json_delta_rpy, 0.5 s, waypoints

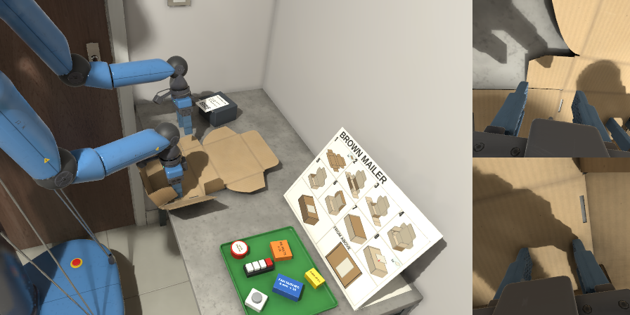R 472 -45 816, 9 0 -100, 2 -100 0, 56. L 567 186 874, 7 -24 -97, 5 -97 24, 60. Base. Camera 282 -887 1726, 32 68 -66, 93 -35 9

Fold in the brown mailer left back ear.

{"right": {"position": {"x": 0.2, "y": -1.1, "z": -11.1}, "rotation": {"roll": 0.2, "pitch": -0.4, "yaw": 0.0}}, "left": {"position": {"x": 14.5, "y": 1.4, "z": -51.3}, "rotation": {"roll": -1.7, "pitch": 0.2, "yaw": -0.1}}, "base": {"forward": 0.2, "left": -0.2, "turn_left": 0.0}}
